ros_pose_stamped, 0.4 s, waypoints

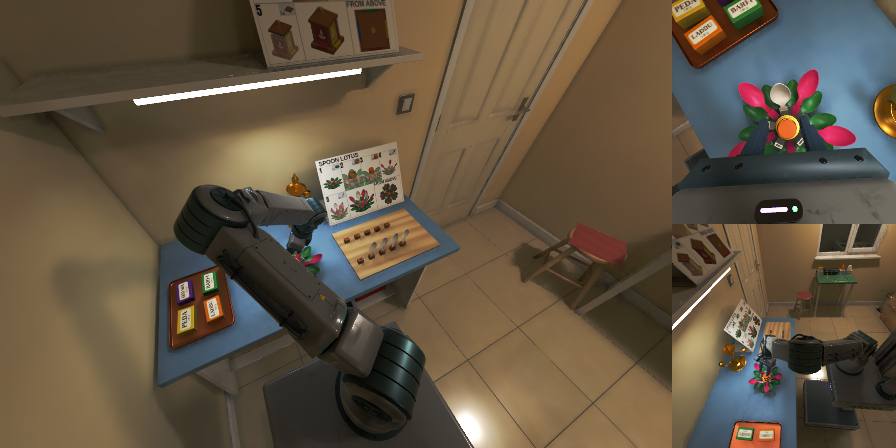R 562 52 926, 21 41 -89, 89 -46 1, 45. Base. Camera -3 117 1628, 63 -28 -72, -41 -91 0
pose: {position: {x: 0.5623, y: 0.0521, z: 0.9262}, orientation: {x: -0.828, y: -0.508, z: -0.203, w: 0.121}}
gripper: {position: 0.0446}
base: {forward: 0.0000, left: 0.0000, turn_left: 0.000}

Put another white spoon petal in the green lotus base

pose: {position: {x: 0.5192, y: -0.0618, z: 0.9297}, orientation: {x: -0.907, y: -0.303, z: -0.276, w: 0.090}}
